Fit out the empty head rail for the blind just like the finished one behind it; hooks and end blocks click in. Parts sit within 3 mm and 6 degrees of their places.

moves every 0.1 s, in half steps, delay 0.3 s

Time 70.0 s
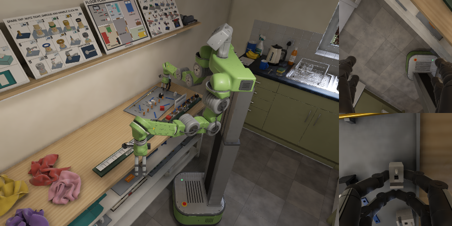C536 R509785736499600500558501582016t518486647i518518647m482506643r482495643e542704668 L476724450500600500497500600126t518574647i518426647m482426647r482574647e538689487

R477472402
R474482386
R470490381
R467496380497502499500
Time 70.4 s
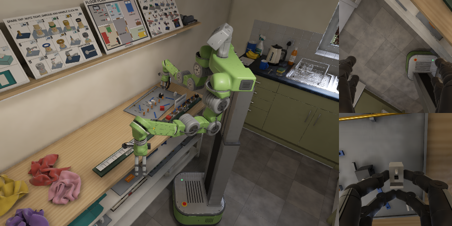C536 R507775727498600500558501582016t518486647i518518647m482506643r482495643e544708658 L476724450500600500497500600126t518574647i518426647m482426647r482574647e538688487

R465498379
R467498378
R470500381
R470500381
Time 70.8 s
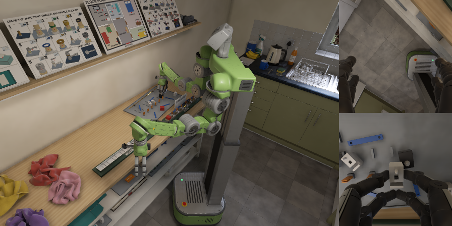C536 R500772702498600501558500581016t518486647i518518647m482506643r482495643e547714640 L476724450500600500497500600126t518574647i518426647m482426647r482574647e538688487

R468500382498502501500
R470498381
R471498379
R473500378497502499500
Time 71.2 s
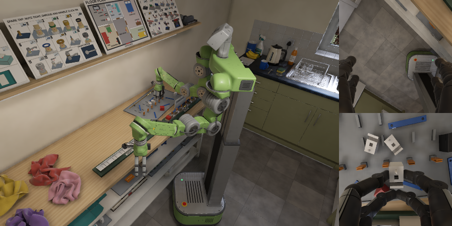C536 R492772677499600501558500581016t518486647i518518647m482506643r482495643e551718625 L476724450500600500497500600126t518574647i518426647m482426647r482574647e538688487

R473500378e509498470
R470498381e504496473
R467498380e495502479
R469500378e488506479
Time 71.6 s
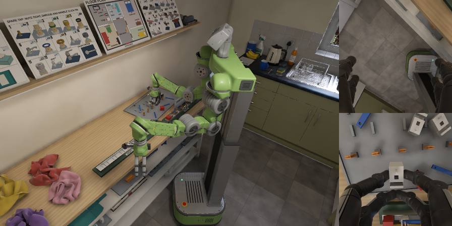C536 R485771651499600501560500580016t518486647i518518647m482506643r482495643e554720616 L476724449500600500497500600126t518574647i518426647m482426647r482574647e538688487

R470500377498502501500e482504479
R473502378
R474504380
R472502381
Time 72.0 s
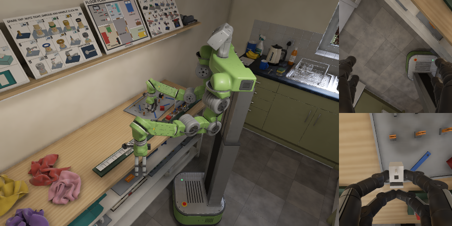C536 R478771625499600501560500580016t518486647i518518647m482506643r482495643e554720610 L476724449500600500497500600126t518574647i518426647m482426647r482574647e538688487

R472500381
R469500379498502501500
R469502379
R470506381
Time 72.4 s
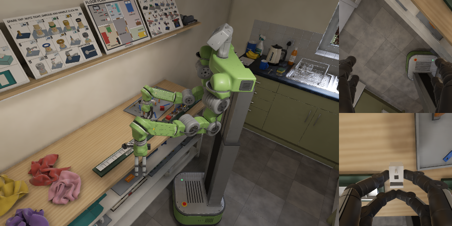C536 R471771599499600501561500580016t518486647i518518647m482506643r482495643e548720605 L476724449500600500497500600126t518574647i518426647m482426647r482574647e538688487

R472510383
R475516397
R480522416
R486526446
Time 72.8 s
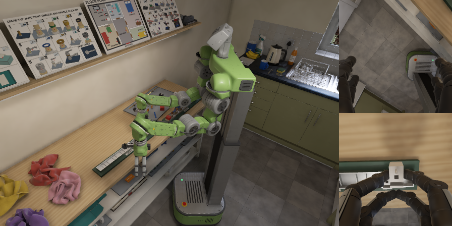C536 R464772574499600501561499579016t518486647i518518647m482506643r482495643e538719596 L476724449500600500497500600126t518574647i518426647m482426647r482574647e538688487

R491524469496502501500
R497520486
R501512497499500503500
hold
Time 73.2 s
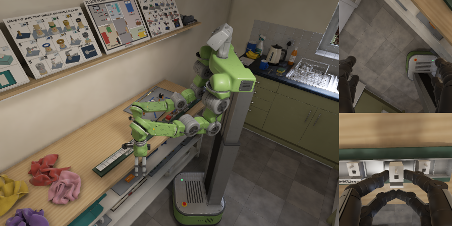C536 R459777555500600501561499579016t518486647i518518647m482506643r482495643e530718588 L476724449500600500497500600126t518574647i518426647m482426647r482574647e538688487

hold
hold
R501500502
Rt500521490i500467484m500481490r500519489
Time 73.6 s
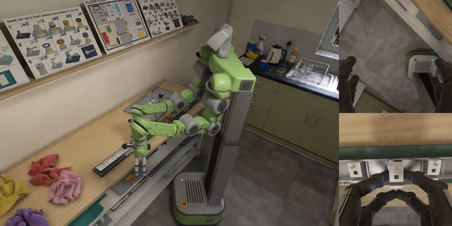C536 R459780553499600500562500579016t518486647i518518647m482506643r482495643e529719587 L476724449500600500497500600126t518574647i518426647m482426647r482574647e538688487

R498502501
R496502501499500498500
R498504501
R501504502
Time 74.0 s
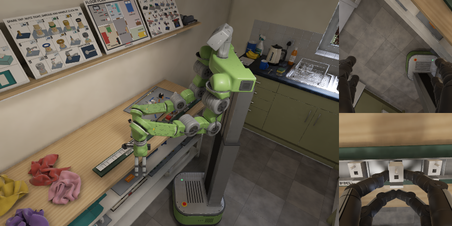C536 R459780553499600500562500579016t518486647i518518647m482506643r482495643e529719587 L476724449500600500497500600126t518574647i518426647m482426647r482574647e538688487

R503508501
R503510501
R501512504
R501512504
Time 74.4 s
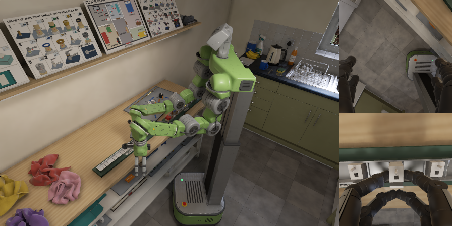C536 R458781553500600500562500579016t518486647i518517647m482506643r482495643e528719586 L476724449500600500497500600126t518574647i518426647m482426647r482574647e538688487

R501510502
R503508501
R503504501
hold
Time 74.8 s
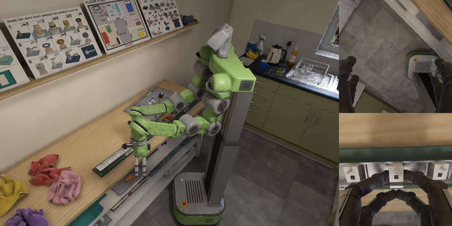C536 R458784553500600500562500579016t518486647i518517647m482506643r482495643e528720586 L476724449500600500497500600126t518574647i518426647m482426647r482574647e538688487

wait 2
Rt500512496i500481493m500489495r500511495
Rt500501500i500498500m500499500r500501500
Rt500499500i500501500m500501500r500499500
Rt500498500i500501500m500501500r500499500
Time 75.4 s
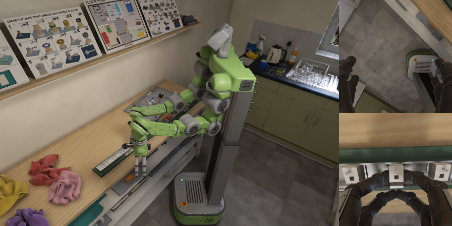C536 R458785553499600500562500579016t518486647i518518647m482506643r482495643e528720586 L476724449500600500497500600126t518574647i518426647m482426647r482574647e538688487

Rt500498499i500501499m500502499r500498499
Rt500498500i500502500m500502500
Rt500493499i500507499m500511501r500488501
Rt500491500i500510500m500515503r500484503
Ri500506500m500514503r500485503
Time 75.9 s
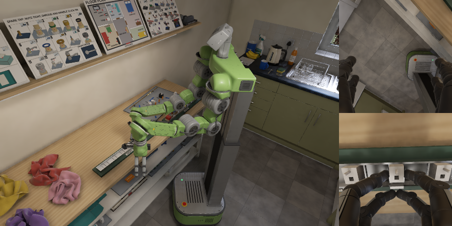C536 R458785553500600500562500579021t518483647i518521647m482508643r482493643e528720586 L476724449500600500497500600126t518574647i518426647m482426647r482574647e538688487

Ri500501500m500510502r500490502
hold
Rr500497501
R503496501
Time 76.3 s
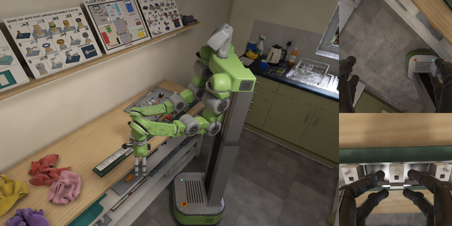C536 R458785553500600500562500579038t518475647i518528647m482522646r482478646e528720586 L476724449500600500497500600126t518574647i518426647m482426647r482574647e538688487

R503490501
R504478505r500499500
R505466509
R507460521500504500500
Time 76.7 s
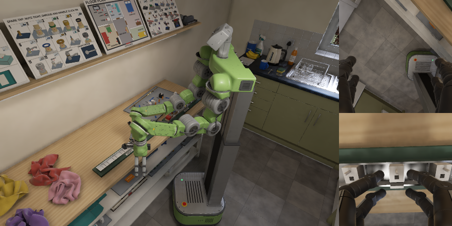C536 R458785553500600500562500579037t518474647i518527647m482525647r482475647e528720586 L476724449500600500497500600126t518574647i518426647m482426647r482574647e538688487

R512462542500510500500
R520472569502516499500
R526484595502522499500
R532492612500526500500
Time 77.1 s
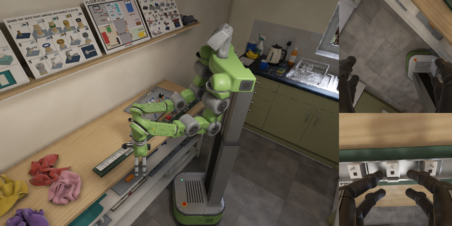C536 R459778556499600500563501577037t518474647i518527647m482525647r482474647e529719588 L476724449500600500497500600126t518574647i518426647m482426647r482574647e538688487

R535496619499526498500
R533498622501528497500
R533502622502528499500
R531504622502526499500
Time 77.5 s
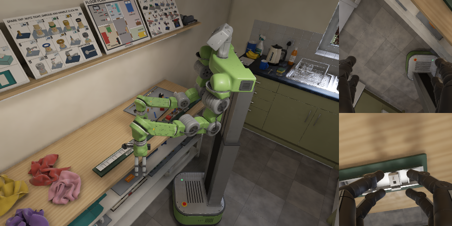C536 R465774576499600500575501566037t518474647i518527647m482525647r482474647e538722597 L476724449500600500497500600126t518574647i518426647m482426647r482574647e538688487

R530504623502526499500
R530500625502526499500
R535496626504524499500
R538496624504524499500
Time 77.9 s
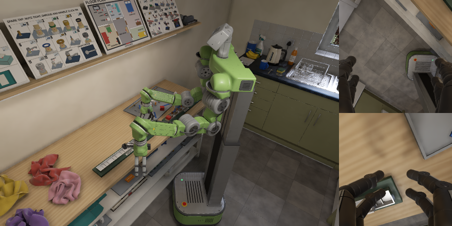C536 R472775602499600500587501549037t518474647i518527647m482525647r482474647e548724605 L476724449500600500497500600126t518574647i518426647m482426647r482574647e538688487

R537500620501524497500
R539502620502524499500
R543500619502522499500
R549500617502522499500
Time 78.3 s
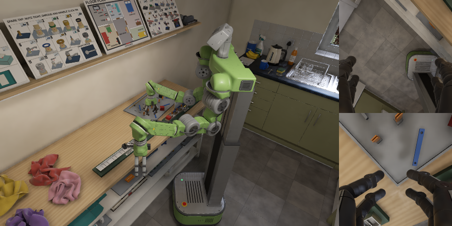C536 R479774629499600500595501533037t518474647i518527647m482525647r482474647e553724611 L476724449500600500497500600126t518574647i518426647m482426647r482574647e538688487

R556498614502524499500
R564498611502524499500
R569500608502524499500
R570502605502524499500
